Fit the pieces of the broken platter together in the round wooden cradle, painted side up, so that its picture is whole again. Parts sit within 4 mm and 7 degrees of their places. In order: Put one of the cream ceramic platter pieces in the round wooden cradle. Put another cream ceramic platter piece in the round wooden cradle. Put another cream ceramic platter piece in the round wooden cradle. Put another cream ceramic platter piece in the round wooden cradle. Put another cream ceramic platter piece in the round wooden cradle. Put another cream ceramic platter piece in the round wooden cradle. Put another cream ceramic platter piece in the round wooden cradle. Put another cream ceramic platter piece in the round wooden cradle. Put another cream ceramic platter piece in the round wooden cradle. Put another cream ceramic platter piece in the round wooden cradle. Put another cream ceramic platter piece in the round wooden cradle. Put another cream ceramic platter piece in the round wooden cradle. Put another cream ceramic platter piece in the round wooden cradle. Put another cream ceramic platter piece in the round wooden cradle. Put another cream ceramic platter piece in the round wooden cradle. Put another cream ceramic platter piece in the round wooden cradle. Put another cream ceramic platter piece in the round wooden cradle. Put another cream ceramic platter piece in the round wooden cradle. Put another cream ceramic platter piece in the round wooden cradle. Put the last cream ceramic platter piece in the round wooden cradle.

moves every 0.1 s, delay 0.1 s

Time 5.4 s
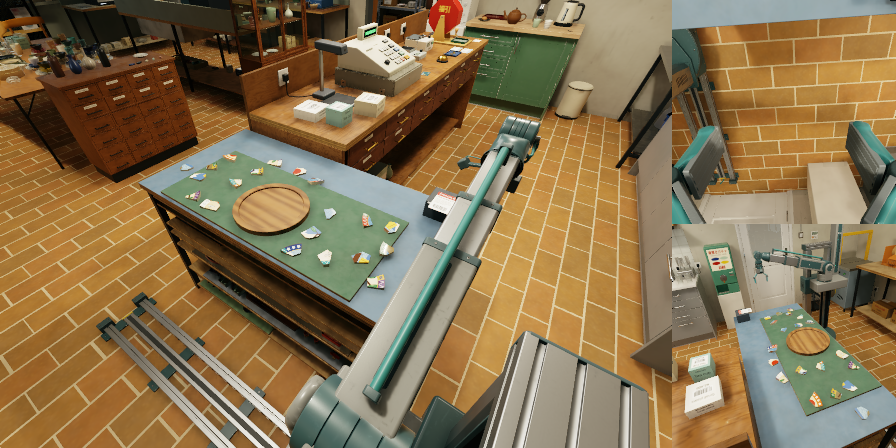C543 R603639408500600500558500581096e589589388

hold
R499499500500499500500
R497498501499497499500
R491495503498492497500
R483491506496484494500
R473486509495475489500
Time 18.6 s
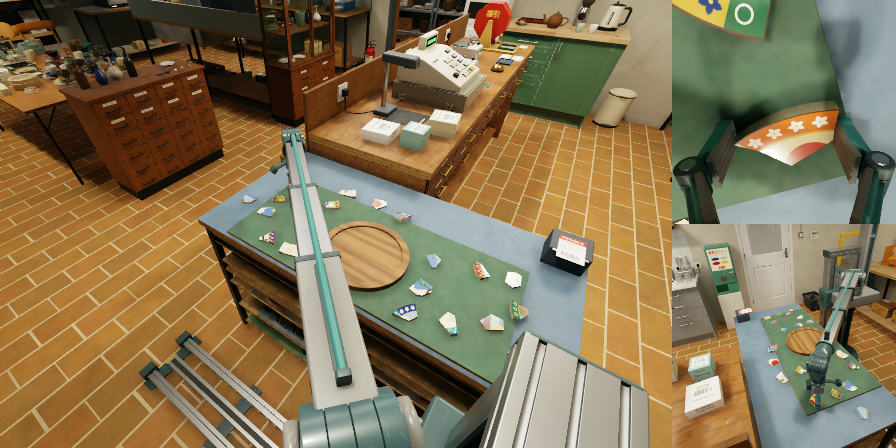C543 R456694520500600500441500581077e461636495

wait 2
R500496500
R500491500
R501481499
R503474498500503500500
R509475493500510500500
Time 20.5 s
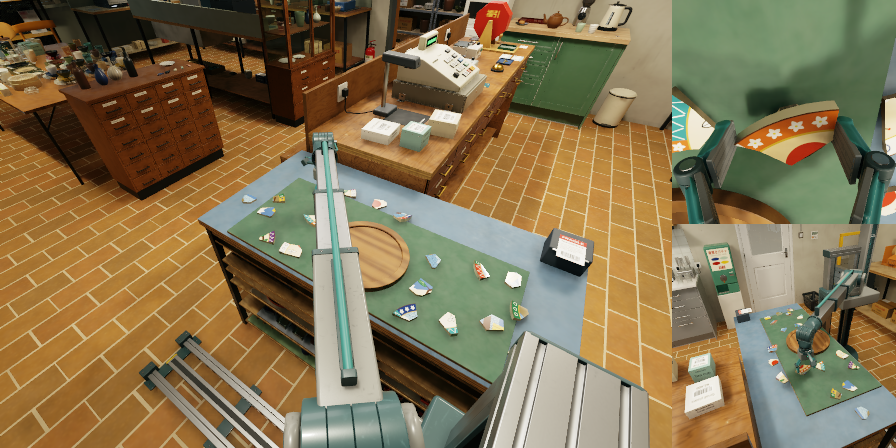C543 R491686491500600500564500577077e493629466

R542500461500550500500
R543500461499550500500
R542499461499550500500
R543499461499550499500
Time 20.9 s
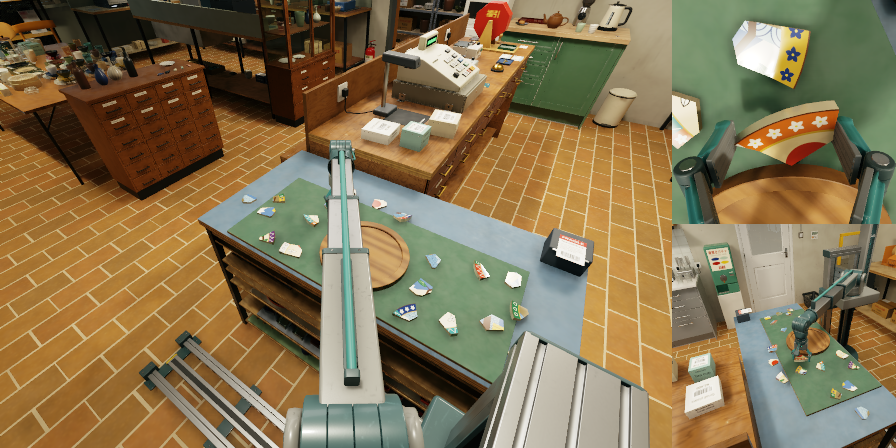C543 R506686477499600500596501528077e506629452

R542499461500550499500
R542500461500550499500
R542500461500550500500
R543500462500550500500
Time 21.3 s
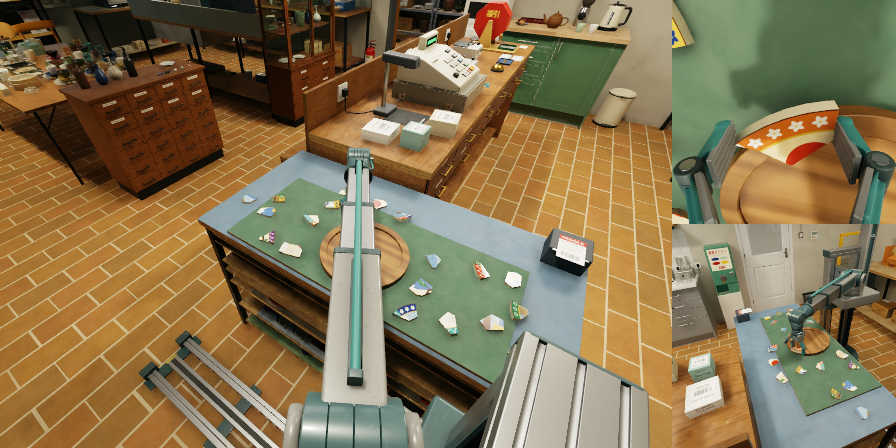C543 R520686464500600500595500470077e518629439

R543500462500550500500
R542500462500550500500
R541500462499549500500
R537502466499544500500
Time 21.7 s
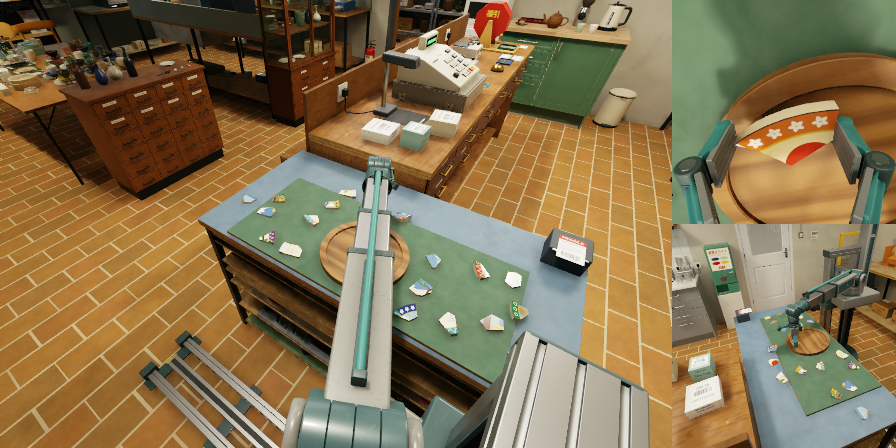C543 R533684451500600501563501422077e529627426

R531503471499537500500
R521504480500526500500
R512503488500515499500
R506502495500507499500
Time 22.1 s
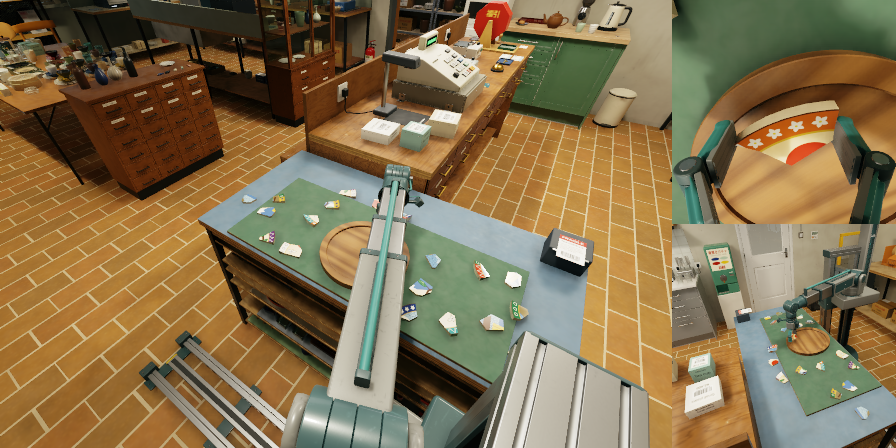C543 R543685442499600500525500403077e539628416

hold
hold
R500500500
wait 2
R500501500
R500503500
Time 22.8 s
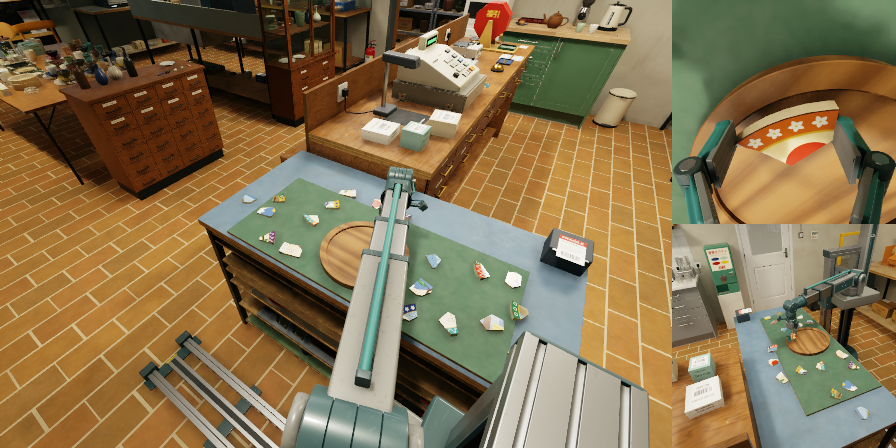C543 R547687439500600500515500401077e541630415

R500505500
R500506500
R500506500
R500506500
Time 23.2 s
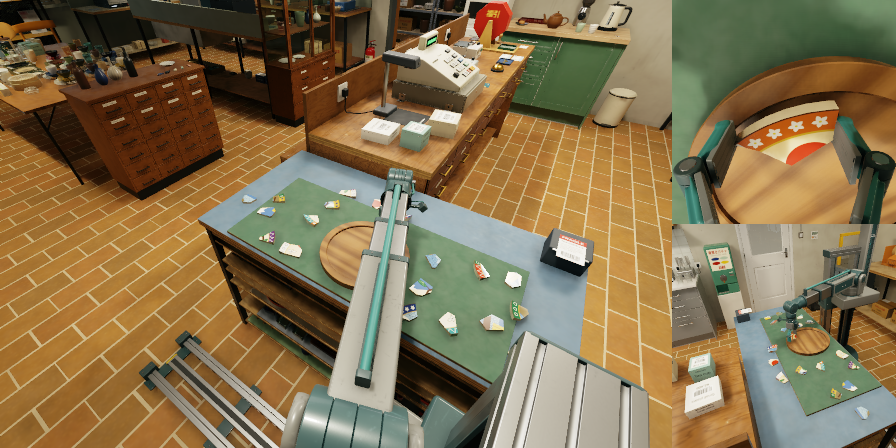C543 R547689439500600500515500401077e541631415

R501505500
R501505501
R502503501
hold
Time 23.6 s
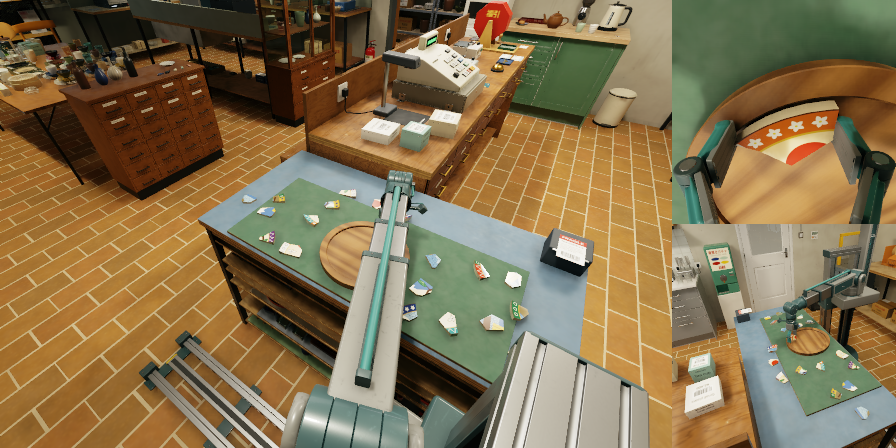C543 R547691439500600500515500401077e541633415

R501501500500500500514
R500500500500500500508
hold
hold
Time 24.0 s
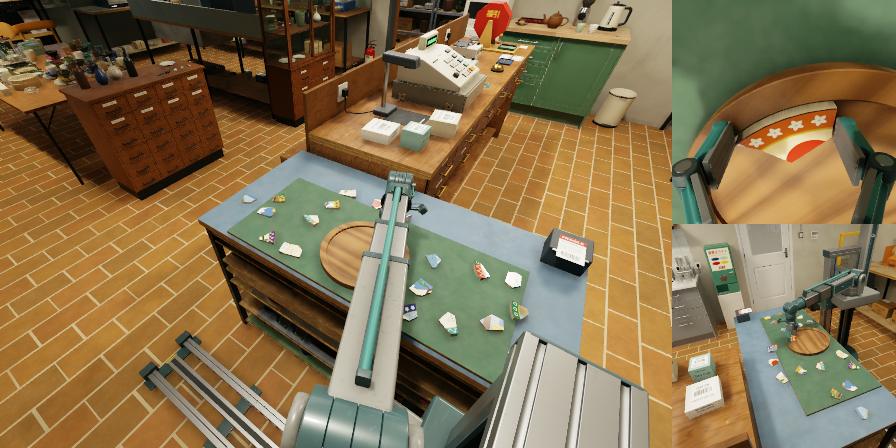C543 R548691440500600500515500401085e542633415

R500500500
hold
hold
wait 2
R500496500
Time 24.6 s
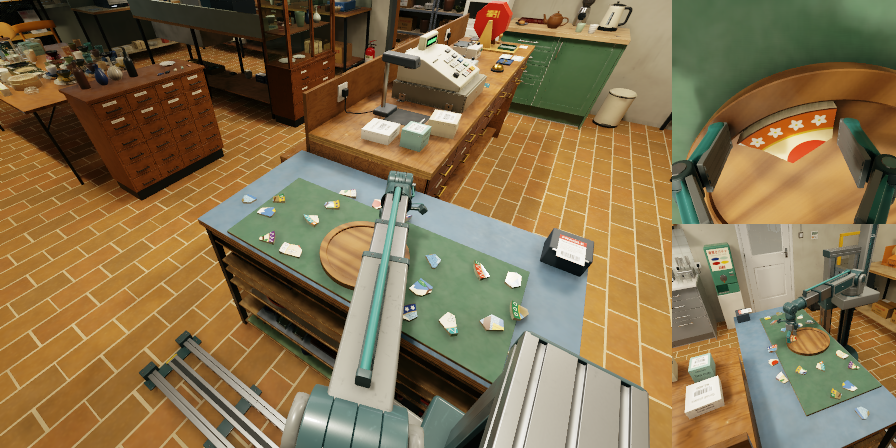C543 R548691440500600500515500401085e542633415

R500492500500500500460
R500485500500500500460
R500481499500500500460
R499484498
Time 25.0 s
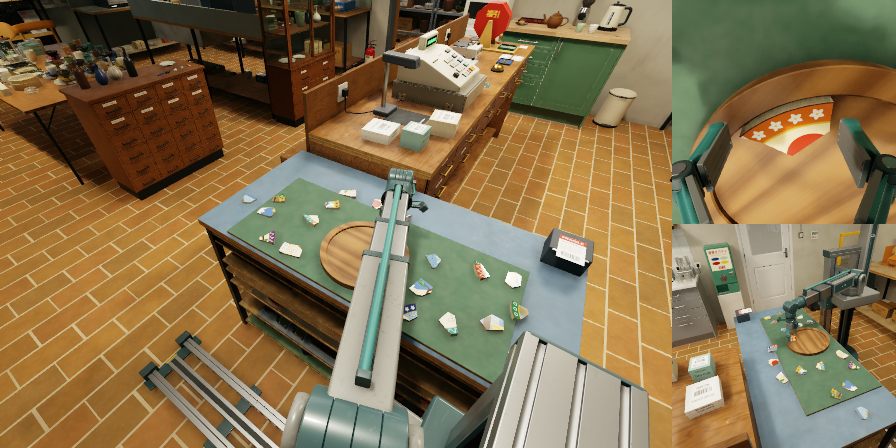C543 R548688440500600500515500401085e542631415

R499491497
R498500496
R498505496
R498507496500500500460
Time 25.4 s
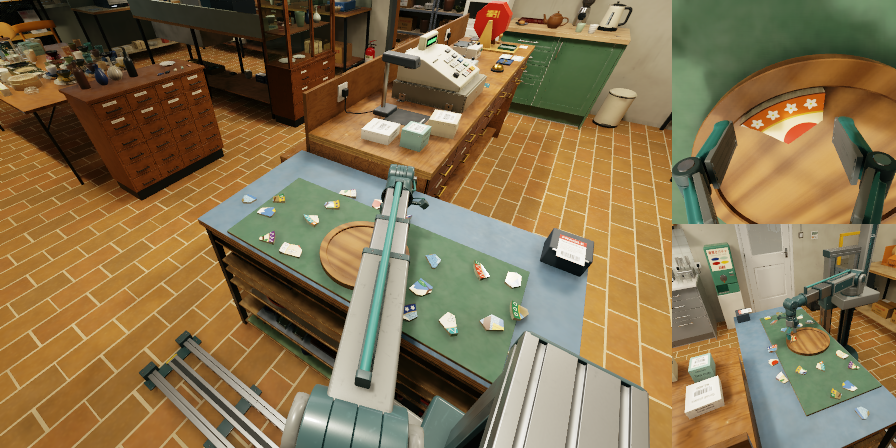C543 R547685439500600500515500401073e541628414

R499506497500500500460
R499504498500500500460
R500501500500500500468
R500500500
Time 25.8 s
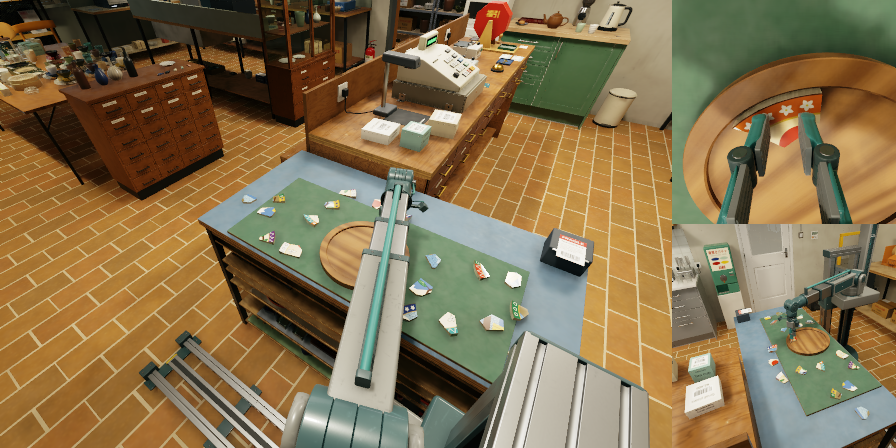C543 R547687438500600500515500401017e541630413

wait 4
R500501500
R500503500
R500505500
R500505500
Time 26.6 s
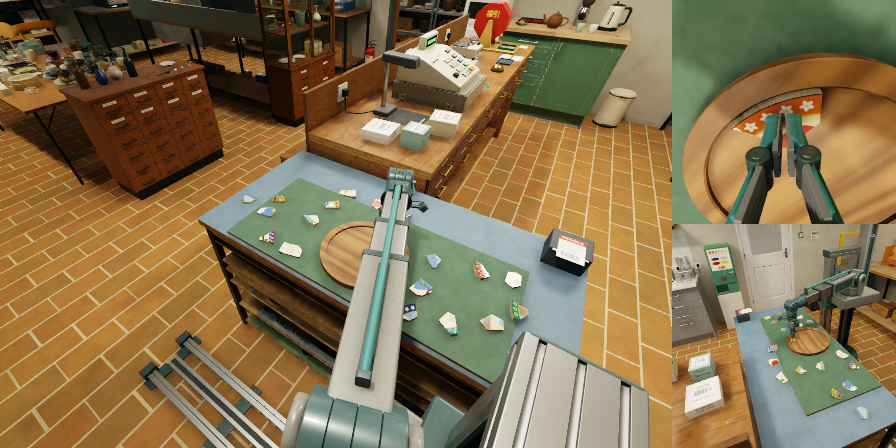C543 R545686438500600500516500401003e539629414

R500505500
R500500500
hold
hold
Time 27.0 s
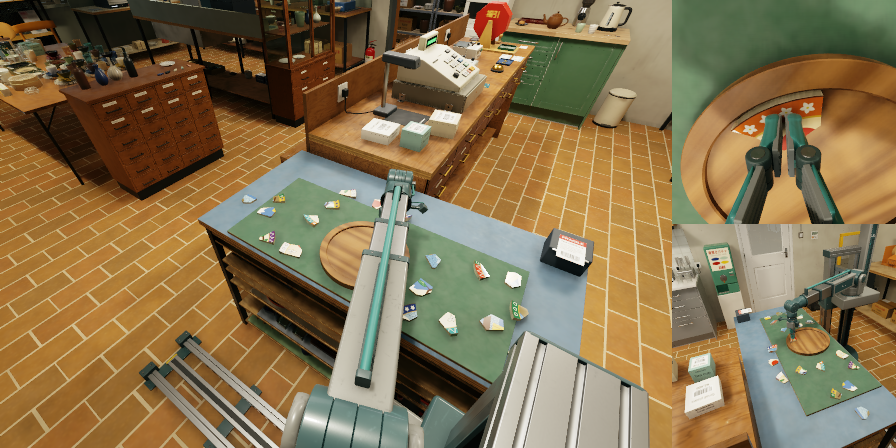C543 R545687438500600501516501401003e540629414

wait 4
R501501500500501500500
R502502501
R502503501500502500500
R503503501500502500500
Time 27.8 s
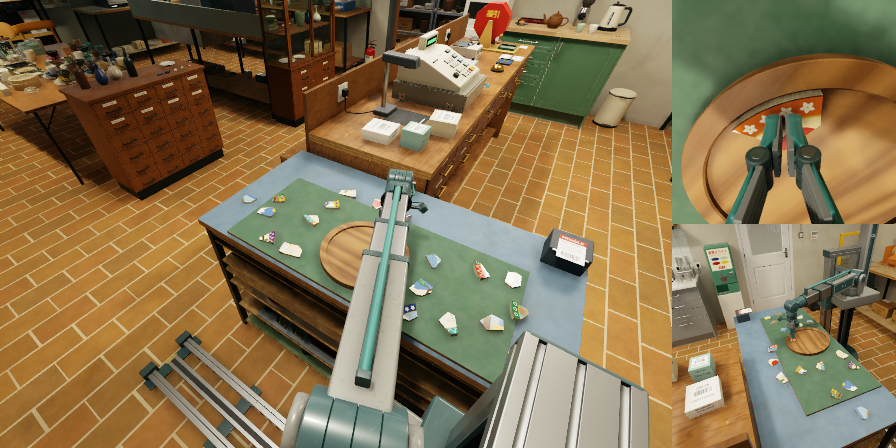C543 R547688438500600500515500401003e541631413

hold
hold
hold
R501498500
R502496500499501500540
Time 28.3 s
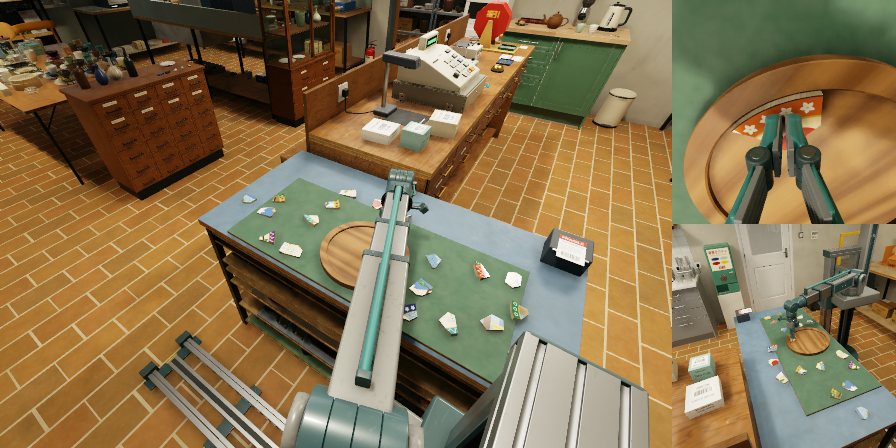C543 R548688438500600501513501401003e542631414

R502494500499501500540
R501493500500500500540
R500495500500500500540
R500497500500500500540
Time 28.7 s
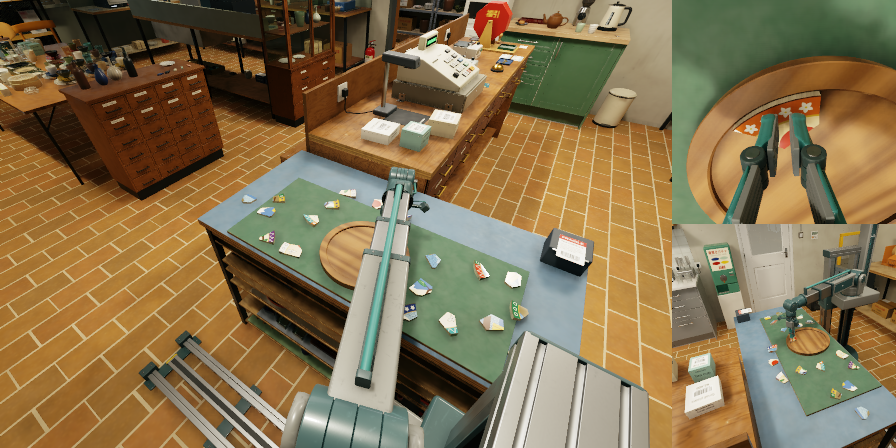C543 R546685438500600500513500401015e540628414

R499499500500500500540
R500500500500500500529
hold
R500500500
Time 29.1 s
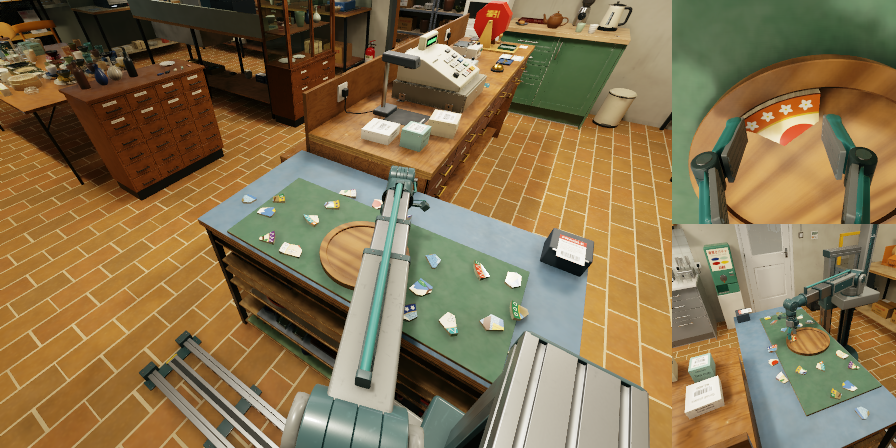C543 R548686438500600500513500401069e542629414

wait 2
R500497500
R500494500
R499492500
R496492500500498500522
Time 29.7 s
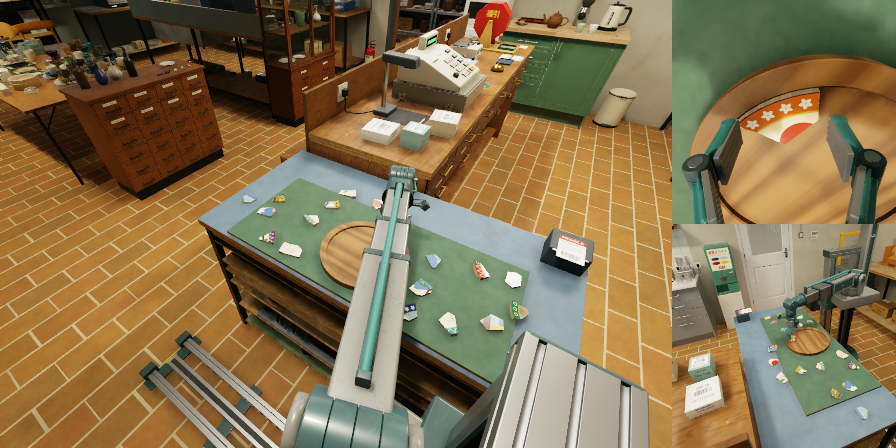C543 R548685438500600500513500401070e542628414

R485495499500494500500
R472497498500489500500
R455499496500482500500
R441500494500477500500
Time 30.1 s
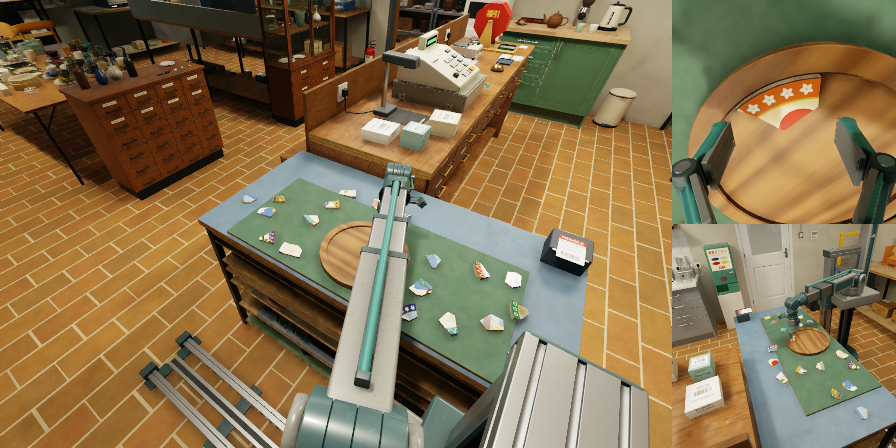C543 R542681438500600500519500402087e537625413

R431500493500473500500
R426500493500471500500
R425500493500470500500
R425500493500470500500
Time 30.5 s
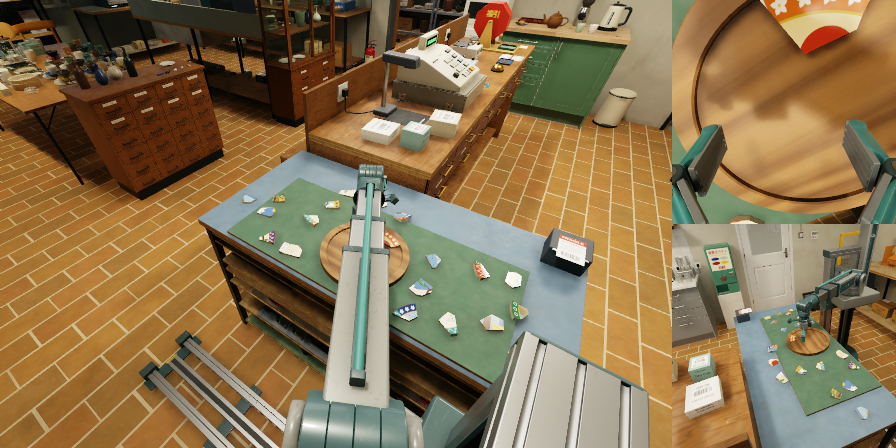C543 R522683436500600500546500411092e520626411

R425500493500470501500
R425500493500470501500
R425500493500470501500
R425500493500471501500
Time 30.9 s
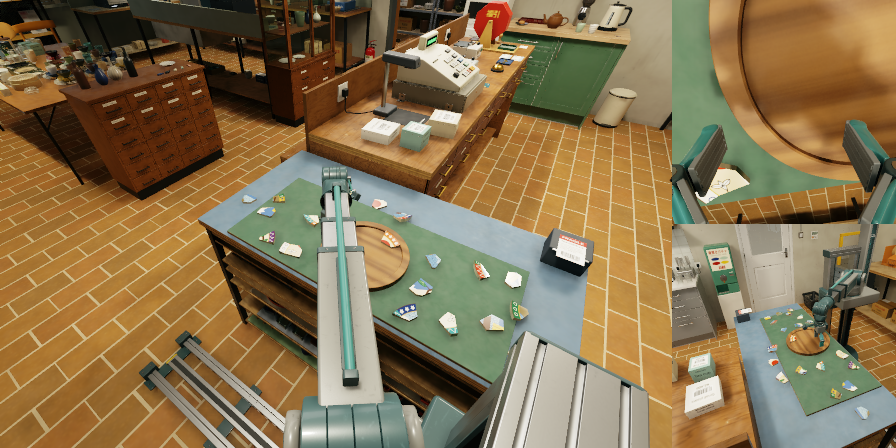C543 R497683433500600500574500433092e498626408

R428502494500472501500
R434506495500474501500
R449512496500479500500
R464517497500486500500
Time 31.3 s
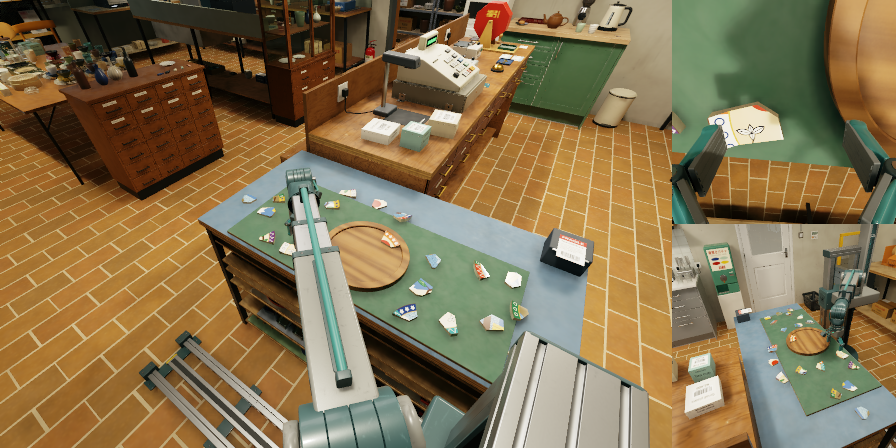C543 R472683431500600500592500461092e477627407

R480517498500492500500
R491513499
R497506499500499501500
R500503500
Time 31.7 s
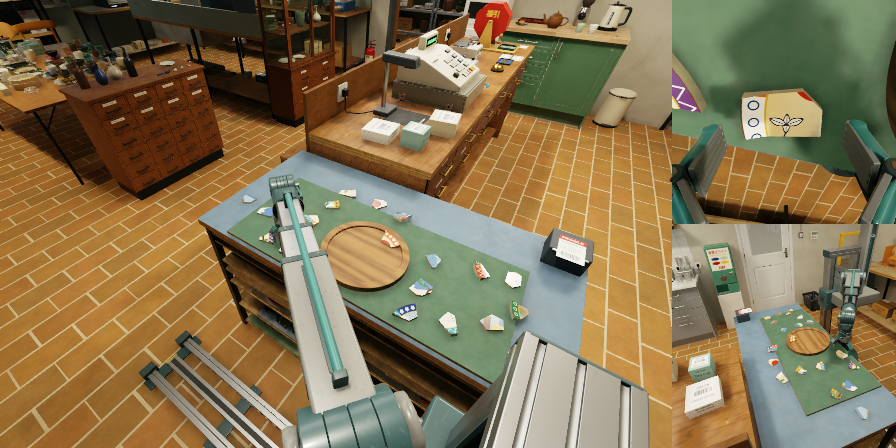C543 R463689430501600500596499474092e469631406

hold
hold
R500500500
hold
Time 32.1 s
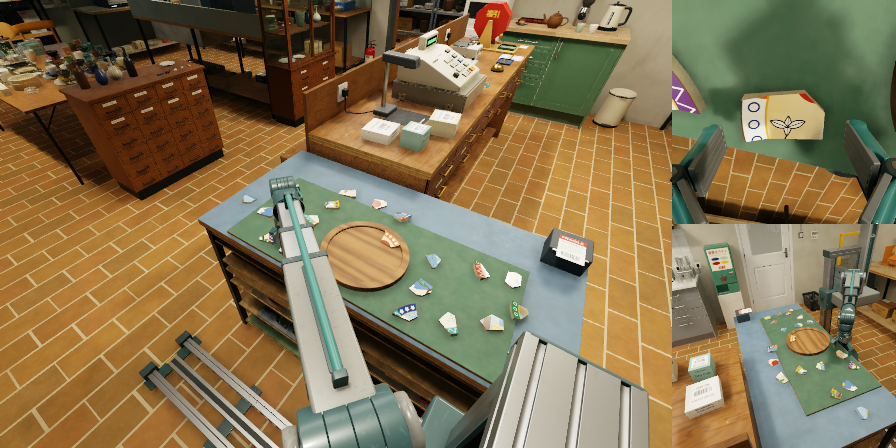C543 R463689430500600500596500473092e470632406

R500502500
R500506499
R500511499
R500514499
R500513500500500500490
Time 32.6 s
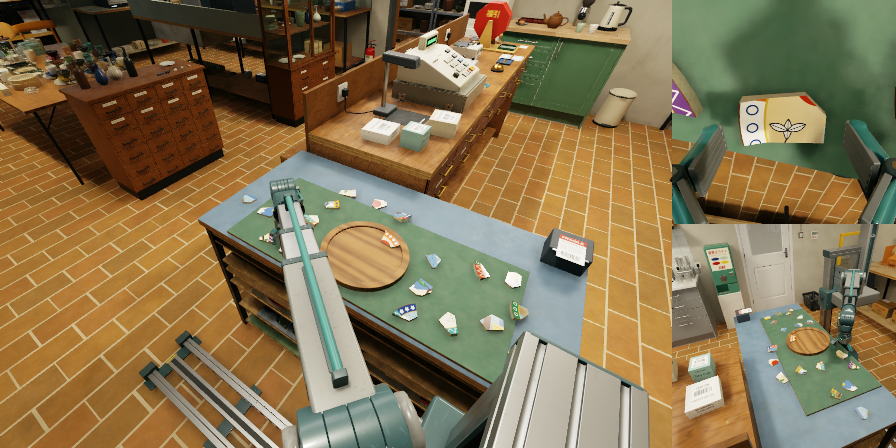C543 R461690430500600500597500474092e468632406

R500510500
R500507500
R500504500
hold
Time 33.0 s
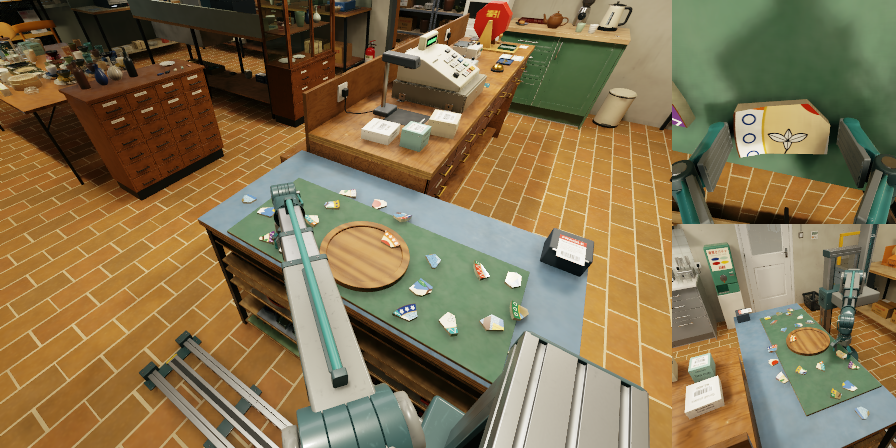C543 R463695430500600500596500473082e470636406

hold
R500500500500500500486
hold
hold
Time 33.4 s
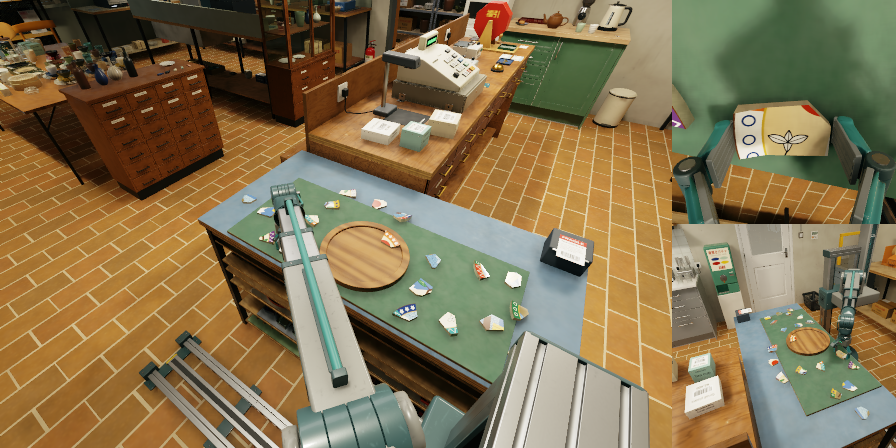C543 R461694430500600500597500474075e468635406

hold
hold
R500500500500500500493
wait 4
R500497500
R500492500
R501482500
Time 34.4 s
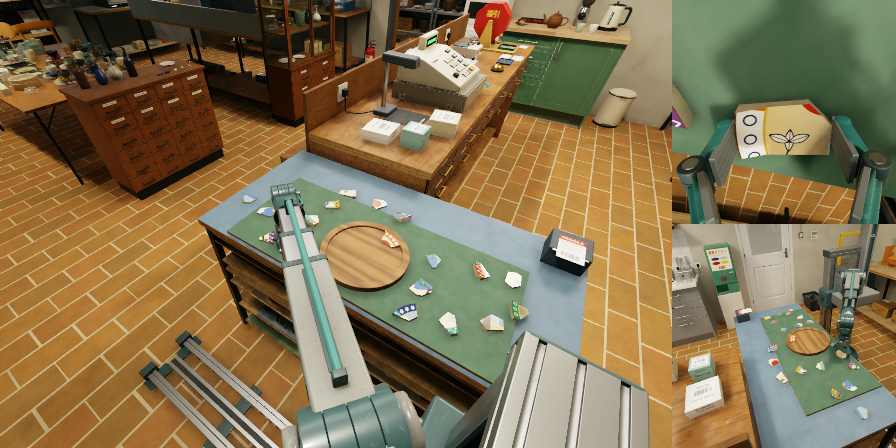C543 R463695430500600500596500473074e470637406

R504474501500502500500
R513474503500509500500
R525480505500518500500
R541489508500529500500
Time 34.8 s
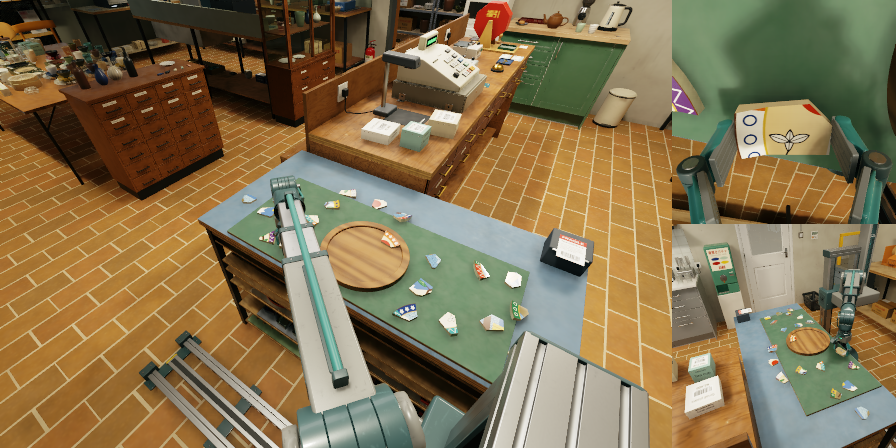C543 R464688430500600500596500471074e471631406

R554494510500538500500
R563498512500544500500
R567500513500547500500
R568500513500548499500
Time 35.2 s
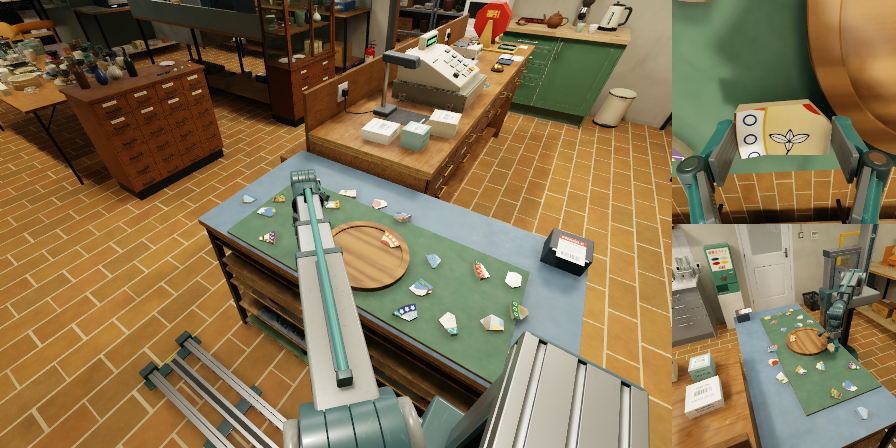C543 R480685433499600500577501436075e484628409

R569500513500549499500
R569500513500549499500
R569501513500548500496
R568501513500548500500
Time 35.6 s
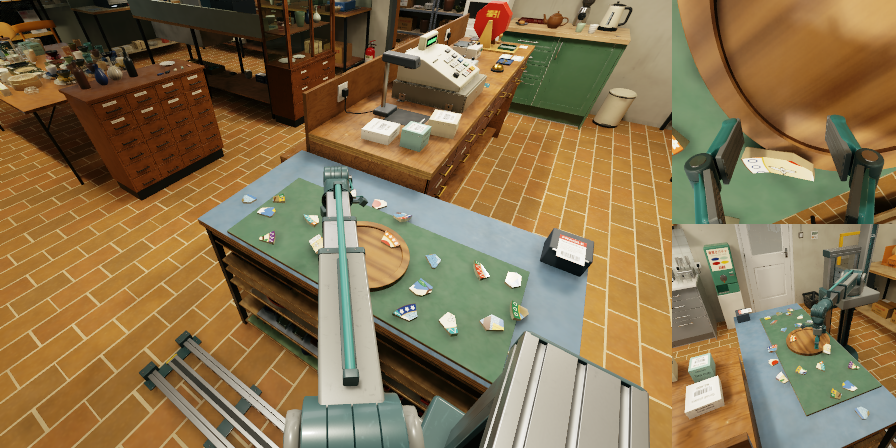C543 R503685438500600500530500404068e504628413

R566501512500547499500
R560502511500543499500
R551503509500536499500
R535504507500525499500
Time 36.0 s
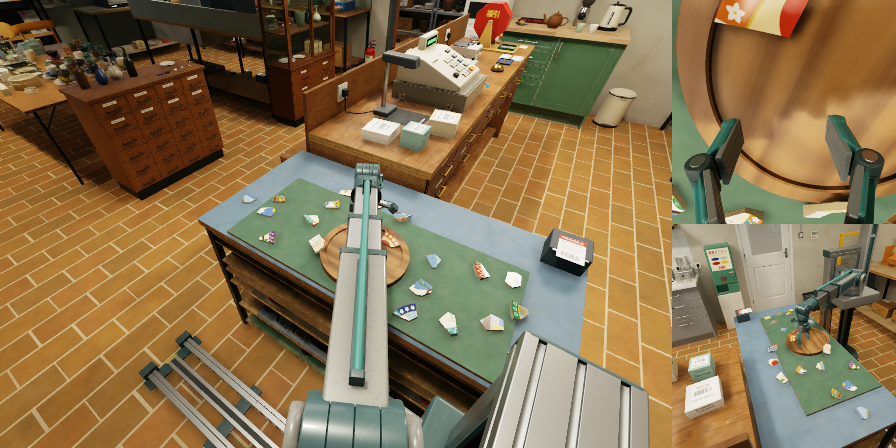C543 R524684442500600500476500403068e522627417

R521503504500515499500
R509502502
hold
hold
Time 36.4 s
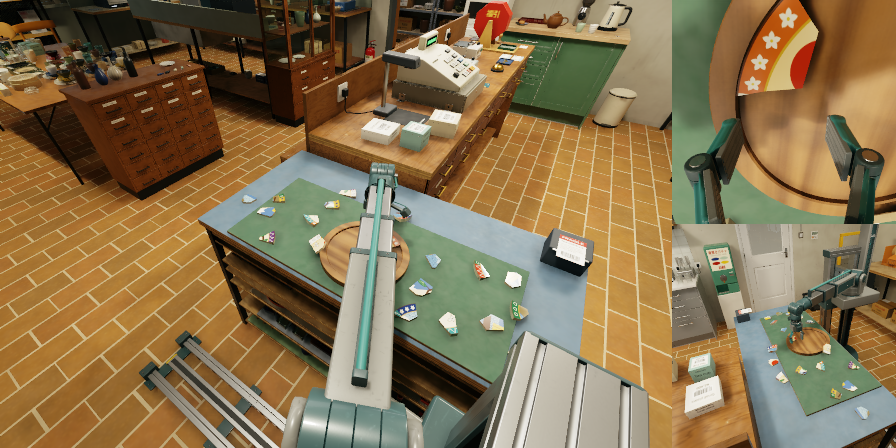C543 R534685444500600500454500411068e529628420

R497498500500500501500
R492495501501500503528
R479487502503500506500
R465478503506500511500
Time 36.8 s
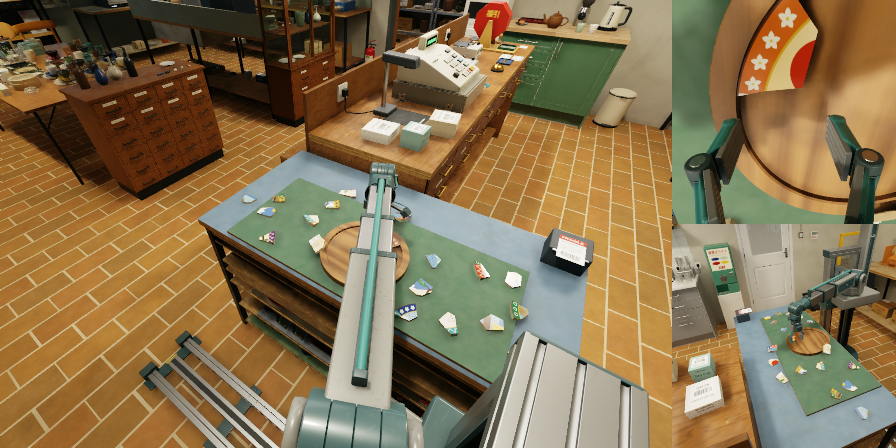C543 R535686444499600500453500412069e531629419

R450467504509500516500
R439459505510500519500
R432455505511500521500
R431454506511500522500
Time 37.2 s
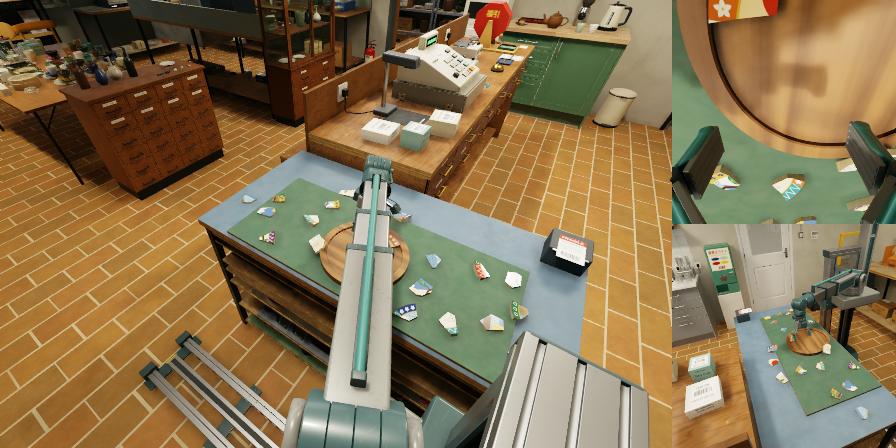C543 R518675445484598509454500411096e524620416

R436458505511500521500
R447464504509500518500
R463476503507500513500
R478485502504500508500
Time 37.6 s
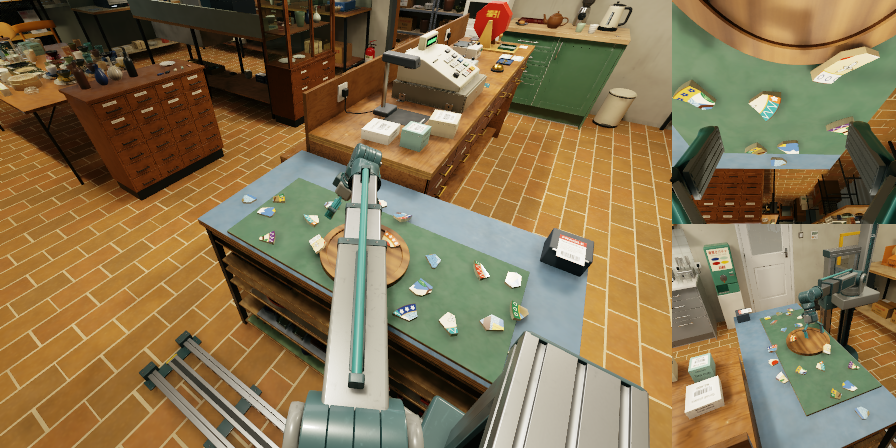C543 R500663447464591519453500412096e518613411

R490493501
hold
hold
hold
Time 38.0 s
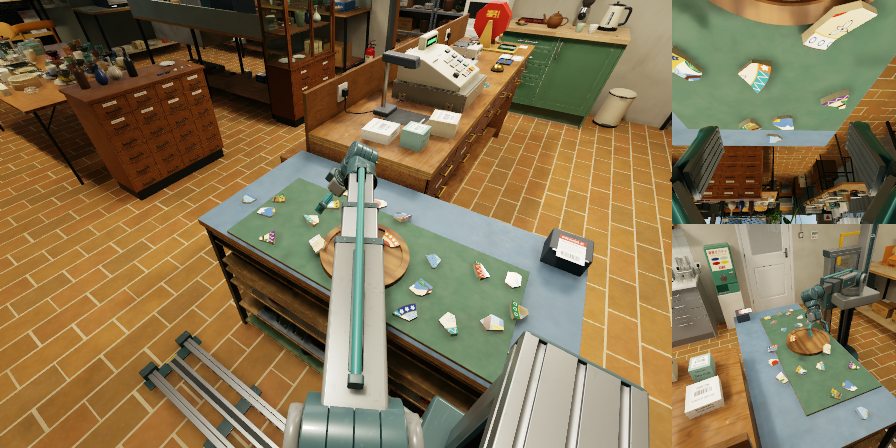C543 R491657447456587523454500411096e515611409

hold
R499500500499498499500
R498500498498496498500
R496500495494489493500
R495501491490483488487
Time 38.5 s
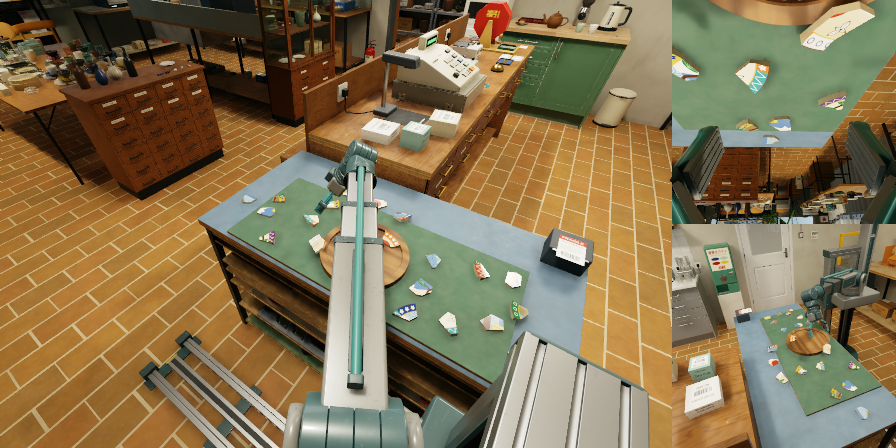C543 R491657447456588521456499410096e514610410

R493504488486475482500
R491508485484469477500
R490515483484465473500
R490523483486464470500
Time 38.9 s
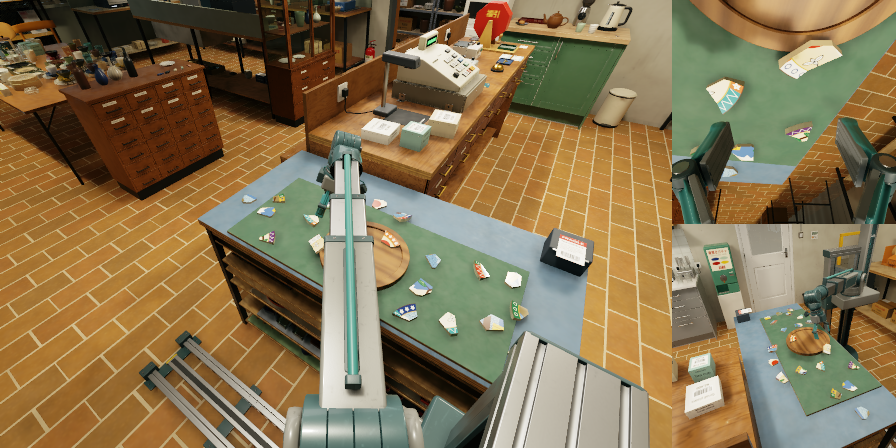C543 R488659443474596496483492402083e506607419

R491532483488464469500
R491538484491464468500
R491540485494465469500
R492540487498468471500
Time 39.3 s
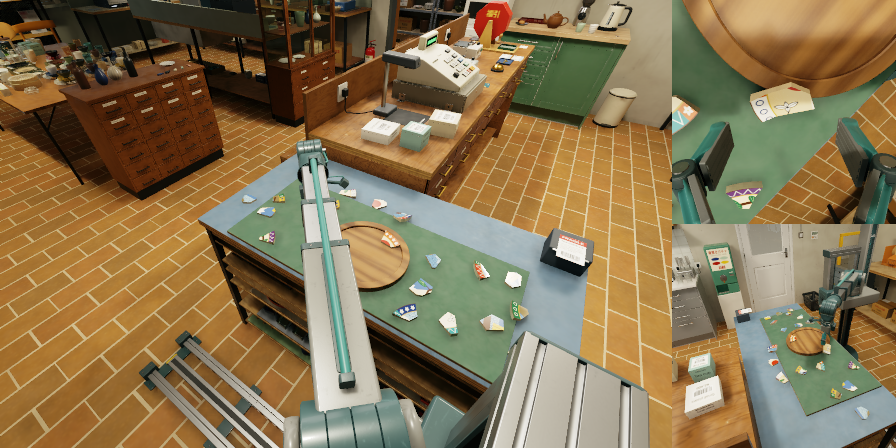C543 R487671437515597481519478404083e485616424

R494536490500475477500
R496531493501482484500
R497521497501490491500
R499513499
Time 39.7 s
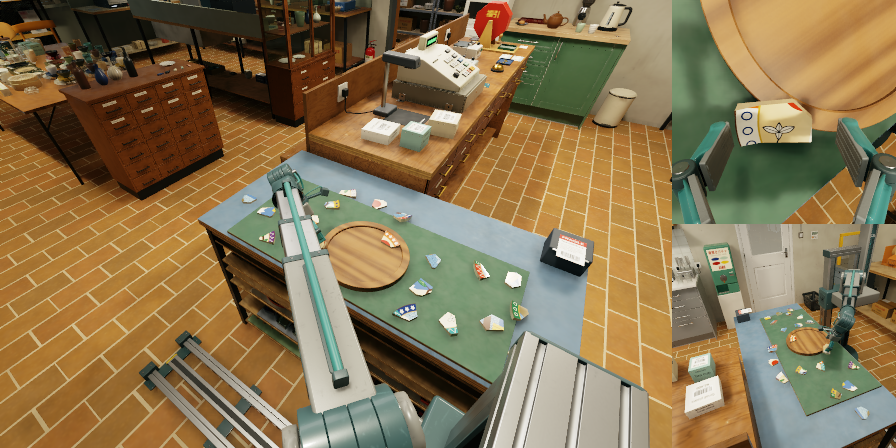C543 R485683434544589489538470413083e468630417

hold
hold
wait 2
R499502501500500500509
R499503502
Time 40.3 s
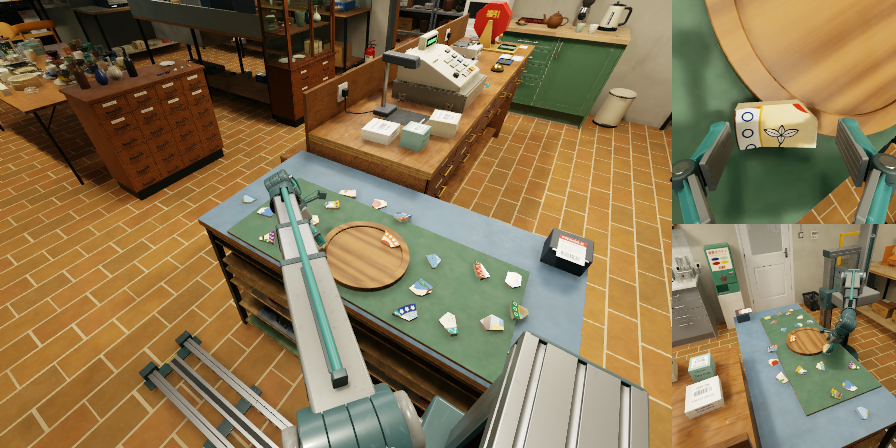C543 R485685434546588490540470413083e466634416

R499505503
R500505503501500499500
R502509502
R505513500501500500491
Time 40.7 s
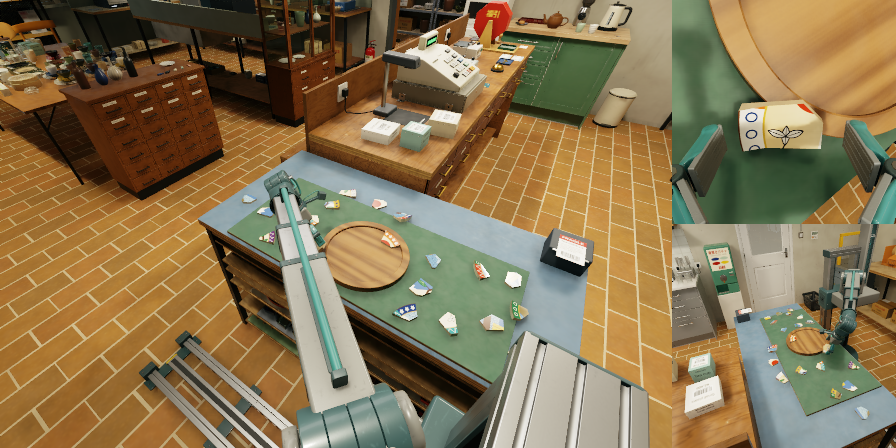C543 R484687435546588490540470413092e465635416

R506513499500500500500
R505509499
hold
R501502500
